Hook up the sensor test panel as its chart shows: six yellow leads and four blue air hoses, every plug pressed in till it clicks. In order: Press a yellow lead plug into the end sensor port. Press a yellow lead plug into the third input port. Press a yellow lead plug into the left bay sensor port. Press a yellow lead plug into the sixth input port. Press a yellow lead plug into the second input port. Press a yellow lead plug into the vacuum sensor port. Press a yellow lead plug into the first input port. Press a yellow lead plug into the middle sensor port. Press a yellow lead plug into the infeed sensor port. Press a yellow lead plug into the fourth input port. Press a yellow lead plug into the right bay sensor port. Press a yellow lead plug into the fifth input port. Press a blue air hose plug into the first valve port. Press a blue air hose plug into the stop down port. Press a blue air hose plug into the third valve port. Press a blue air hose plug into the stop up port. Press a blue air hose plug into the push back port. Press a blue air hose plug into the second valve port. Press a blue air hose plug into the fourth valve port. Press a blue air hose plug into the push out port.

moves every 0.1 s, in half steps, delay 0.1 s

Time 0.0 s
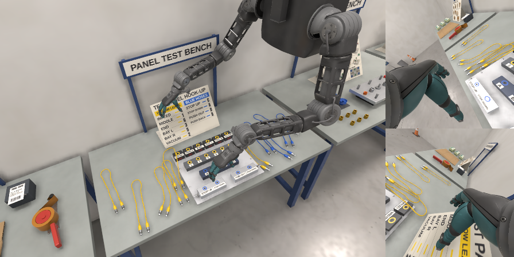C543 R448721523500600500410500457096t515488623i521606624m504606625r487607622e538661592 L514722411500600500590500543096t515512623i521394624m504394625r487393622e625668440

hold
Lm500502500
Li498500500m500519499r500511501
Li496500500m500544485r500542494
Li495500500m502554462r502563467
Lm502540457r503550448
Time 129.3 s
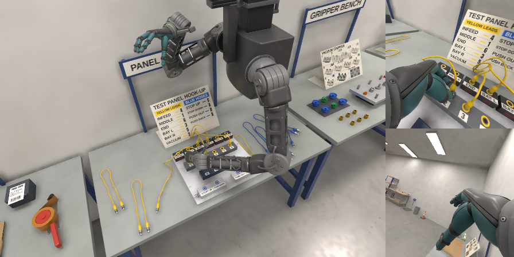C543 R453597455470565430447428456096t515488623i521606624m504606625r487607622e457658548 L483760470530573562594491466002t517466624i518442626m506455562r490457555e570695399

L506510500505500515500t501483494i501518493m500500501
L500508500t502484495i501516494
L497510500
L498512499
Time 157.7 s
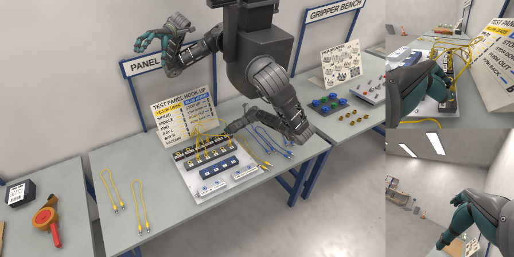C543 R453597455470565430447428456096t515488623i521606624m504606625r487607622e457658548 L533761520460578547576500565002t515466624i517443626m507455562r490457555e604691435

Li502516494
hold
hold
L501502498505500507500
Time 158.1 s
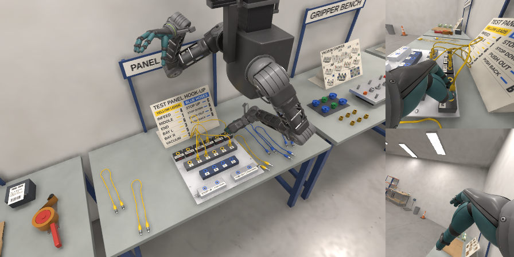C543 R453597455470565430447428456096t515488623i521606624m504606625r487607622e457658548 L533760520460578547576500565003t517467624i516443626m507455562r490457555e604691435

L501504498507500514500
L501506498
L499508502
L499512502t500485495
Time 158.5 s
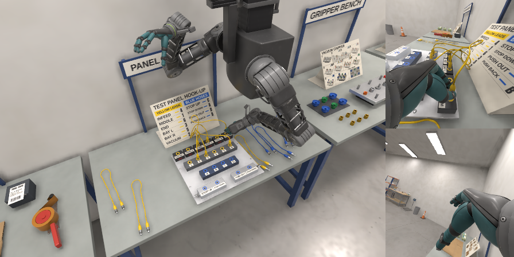C543 R453597455470565430447428456096t515488623i521606624m504606625r487607622e457658548 L533761520455575549576503565003t517467624i516443626m507455562r490457555e603692434

L500512500
L501510498t500483494i503518493
L502506501t501480493i504521491
Lt501477491i505524489
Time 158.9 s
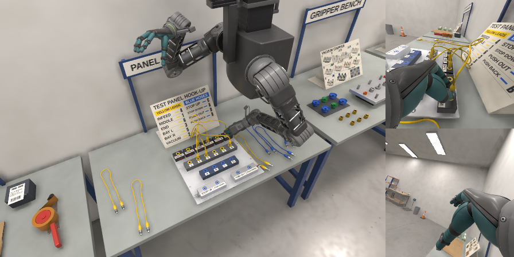C543 R453597455470565430447428456096t515488623i521606624m504606625r487607622e457658548 L532763520455574549576503565002t517466624i516443626m507455562r490457555e602693435

Lt501474489i505527487
Lt502471487i506529485
Lt503467484i507533481
L503502500500500500500t503466483i507534480
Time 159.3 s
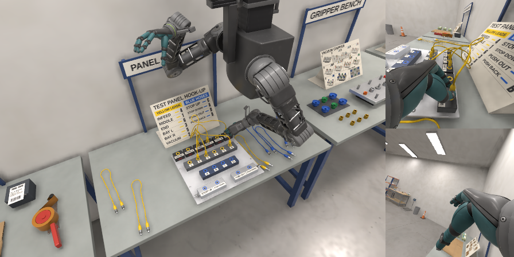C543 R453597455470565430447428456096t515488623i521606624m504606625r487607622e457658548 L532763520455574549576503565002t516466624i516443626m507455562r490457555e602693435

L503502500499500504500
L504504501498500506500
L506506502495500506500
L504508501493500508500
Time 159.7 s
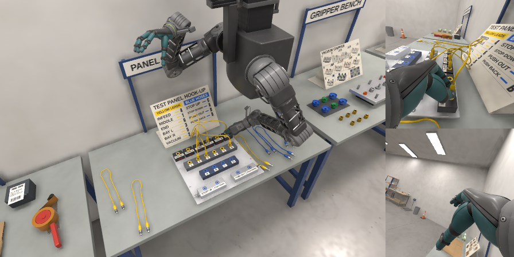C543 R453597455470565430447428456096t515488623i521606624m504606625r487607622e457658548 L533763520453574548576506565001t517465624i516443626m507455562r490457555e602693435

L506512500493502508500
L507518498492502506500
L508524497493500505500
L508526497495500503500t501468484i507535480
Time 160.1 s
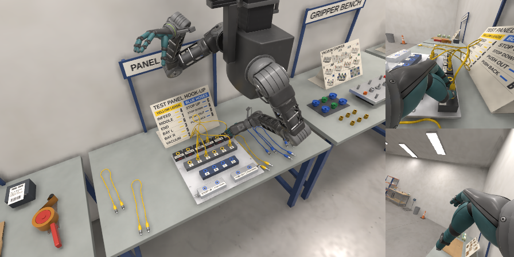C543 R453597455470565430447428456096t515488623i521606624m504606625r487607622e457658548 L533765520448573545575514564001t518465624i516442626m507455562r490457555e600694437

L508526497496500502500
Lt501468484
L504520498498500496500
L498510499504500490500
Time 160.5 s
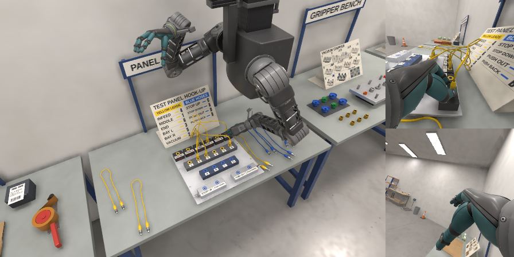C543 R453597455470565430447428456096t515488623i521606624m504606625r487607622e457658548 L534766520447572544575516564000t522463623i516441626m507455562r490457555e599694438

L496502502508502488500
L496502502505502491500
hold
hold
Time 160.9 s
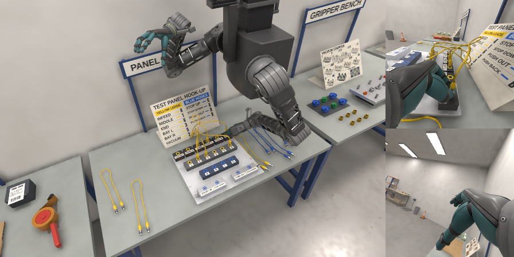C543 R453597455470565430447428456096t515488623i521606624m504606625r487607622e457658548 L533766520451574547576510564000t520463623i516441626m507455562r490457555e600694437

L500500500500500500500
hold
hold
hold
L500500500
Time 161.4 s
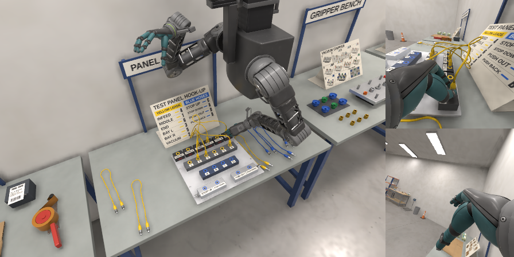C543 R453597455470565430447428456096t515488623i521606624m504606625r487607622e457658548 L533766520451574547576510564000t520464623i516441626m507455562r490457555e600694437

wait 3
Lt501472487i507533483
L500502500t500486495i503516494
Lt500501500i500499500
L499504502501500498500t500502500i500497500
Lt499504500i499496500
Lt498509500i499492499m500500502r500501503
Lt496509501m500501507r500503506
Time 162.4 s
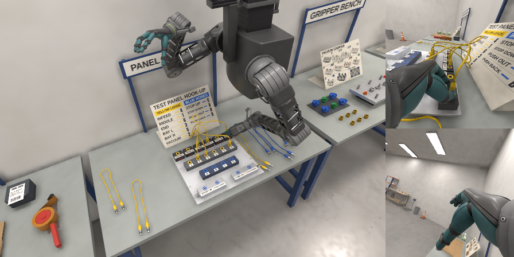C543 R453597455470565430447428456096t515488623i521606624m504606625r487607622e457658548 L533766520452574547576509564005t520466623i516438626m507455562r490457555e600694437

Lt496505501i500496500m500501505r500502507
Lm499501507r500501506
L507490492i500501500m499500505r500500504
L516476485m500500505r500500503
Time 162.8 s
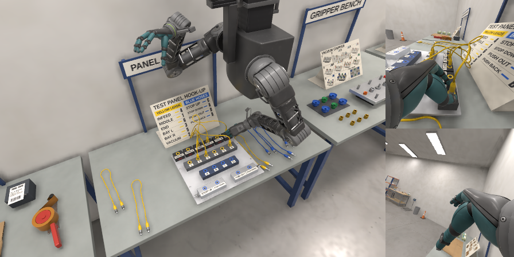C543 R453597455470565430447428456096t515488623i521606624m504606625r487607622e457658548 L533766520452574547576509564015t516474624i515431626m507457569r490459563e600694437

L527458476498500499500
L529440472497498495500i500501500m500500502
L525424477493498486500
L516416485487498478500t499500500
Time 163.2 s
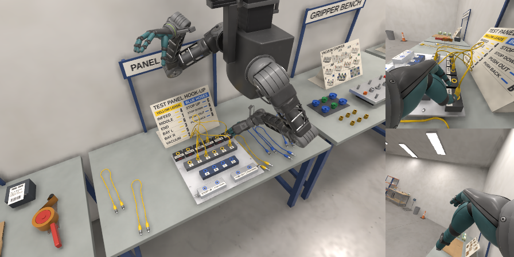C543 R453597455470565430447428456096t515488623i521606624m504606625r487607622e457658548 L538758515453575546576508564015t516474624i515432626m507457574r490459566e606690430

L507418492487498475500
L500426497487500478500
L498452499491500486500
L500480500
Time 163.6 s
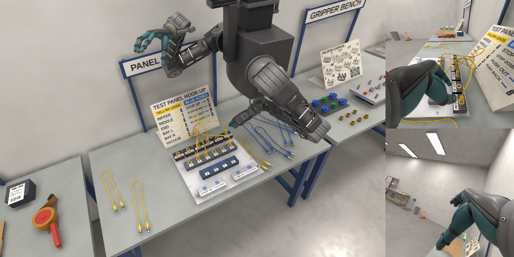C543 R453597455470565430447428456096t515488623i521606624m504606625r487607622e457658548 L541741513466586539576501564014t515474624i515432626m506457574r490459566e616682430

L499496502500500500500
hold
hold
B505501500
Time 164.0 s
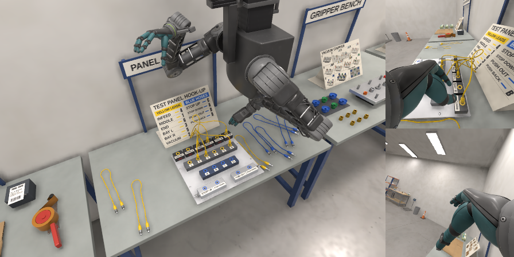C543 R453597455470565430447428456096t515488623i521606624m504606625r487607622e457658548 L541738513468587538576500564014t515474624i515432626m506457574r490459566e617682431

B518503500
B534506500
B546508500
B554509501
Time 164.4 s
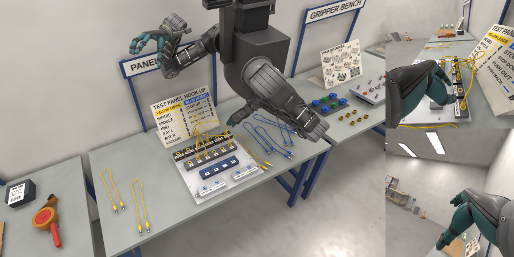C543 R447598452470565430447428456096t515488623i521606624m504606625r487607622e450658545 L535738510468587538576500564014t515474624i515432626m506457574r490459566e611682428

B555510501
L498500499 B552509500
B543507500
B529505500
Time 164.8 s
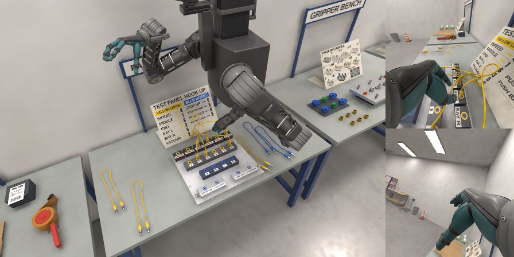C543 R425597441470565430447428456096t515488623i521606624m504606625r487607622e429658535 L512738499468587537576500565014t515474624i515432626m506457574r490459566e589682418

B513503500
hold
hold
hold
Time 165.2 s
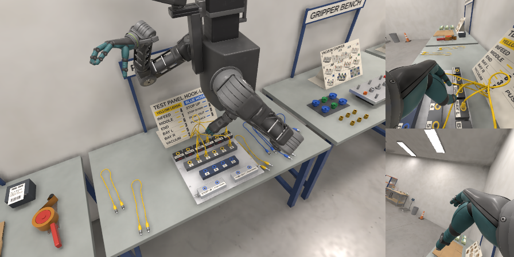C543 R418597438470565430447428456096t515488623i521606624m504606625r487607622e422658531 L506738496468587538576500565014t515474624i515432626m506457574r490459566e582682415

hold
hold
hold
L485494481494502495500
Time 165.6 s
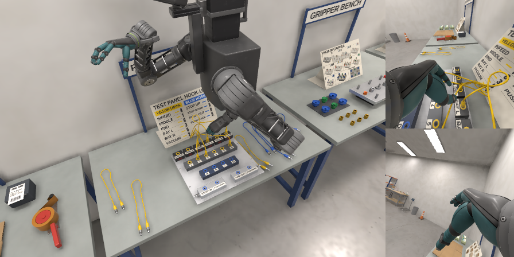C543 R419597438470565430447428456096t515488623i521606624m504606625r487607622e422658532 L506738496468587538576500565014t515474624i515432626m506457574r490459566e582682415

L467490458488502489500
L452490439480504483500
L443492432475506480500
L440492429472506478500
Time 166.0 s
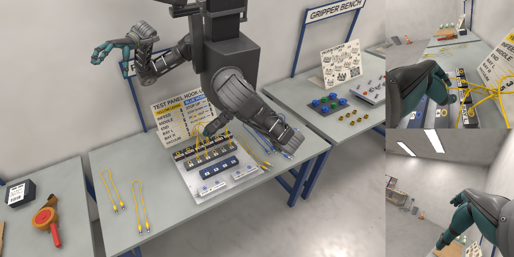C543 R418597438470565430447428456096t515488623i521606624m504606625r487607622e422658531 L500737488475592531577500563014t515474624i515432626m506457574r490459566e582682414

L441494427470506477500
L443496429469506478500e467526522
L443498432469506478500e459532523
L443502432469506478500
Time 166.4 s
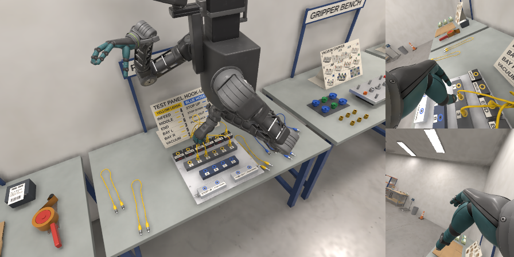C543 R418597438470565430447428456096t515488623i521606624m504606625r487607622e422658531 L488736472492599511580500560014t515474624i515432626m506457574r490459566e578685418

L444504430469508478500
L443506429467508480500
L441510430467508480500
L440514429467508480500
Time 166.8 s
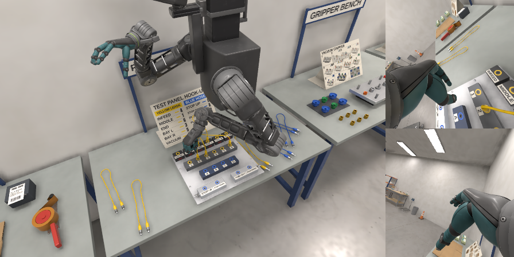C543 R418597438470565430447428456096t515488623i521606624m504606625r487607622e422658531 L476737456509599487583500555014t515474624i515432626m506457574r490459566e568692422

L438516428466508481500
L438518425468508482500e430528486
L437522424468510482500
L436524418469510484500
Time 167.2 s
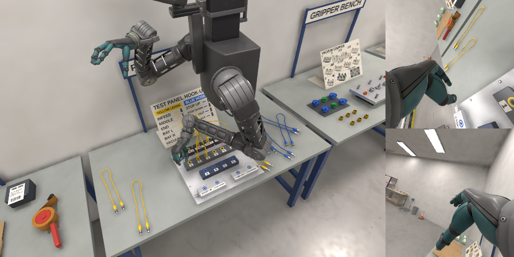C543 R418597438470565430447428456096t515488623i521606624m504606625r487607622e422658531 L464740439521591463587500550014t515474624i515432626m506457574r490459566e553699422

L435526417471510485500
L435528414474510488500
L435526414477510490500
L435524414479510490500
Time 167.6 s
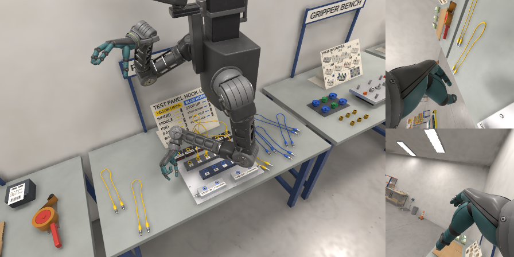C543 R418597438470565430447428456096t515488623i521606624m504606625r487607622e422658531 L450745420528577443590500543014t515474624i515432626m506457574r490459566e540702416

L433524415481510491500e437498445
L433524415484508494500e435494435
L435526414487508497500e443492447
L441536419490508496500
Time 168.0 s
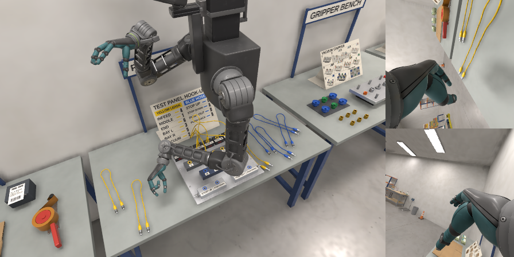C543 R418597438470565430447428456096t515488623i521606624m504606625r487607622e422658531 L436750401528566430593500537014t515474624i515432626m506457574r490459566e526702406

L444546424491508498500
L449556431493508499500
L453560441496506499500
L466556457
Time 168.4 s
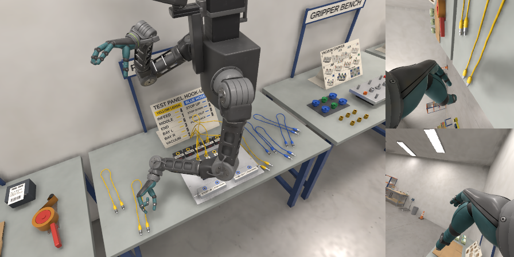C543 R418597438470565430447428456096t515488623i521606624m504606625r487607622e422658531 L423759384526560424595500532014t515474624i515432626m506457574r490459566e515700400

L475548470500504500500
L489532485
L498514496
L501504498
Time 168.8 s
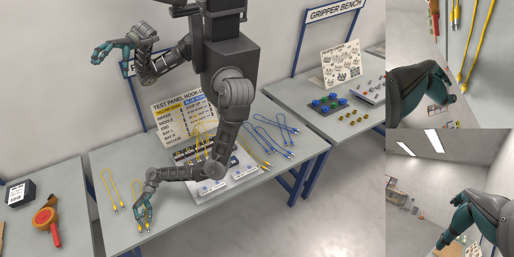C543 R418597438470565430447428456096t515488623i521606624m504606625r487607622e422658531 L418769377525558423595500530014t515474624i515432626m506457574r490459566e508699401

hold
L500500500
hold
hold
hold
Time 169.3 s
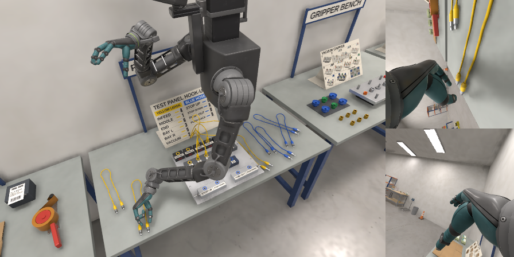C543 R418597438470565430447428456096t515488623i521606624m504606625r487607622e422658531 L418770377525559423595500530014t515474624i515432626m506457574r490459566e508699401

L503522500
L504542501
L506542502500498500500
L505532504
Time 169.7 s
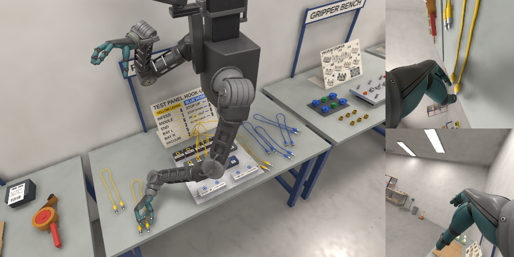C543 R418597438470565430447428456096t515488623i521606624m504606625r487607622e422658531 L418776377525559423595500530014t515474624i515432626m506457574r490459566e506699402

L503516500
L500506500
hold
hold
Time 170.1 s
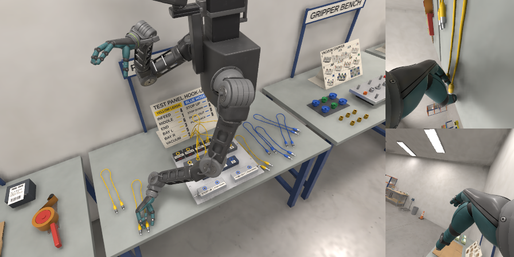C543 R418597438470565430447428456096t515488623i521606624m504606625r487607622e422658531 L419779377525559423595500531014t515474624i515432626m506457574r490459566e504699404

hold
Lt500495500i500506500
hold
Lt500495500i500506500
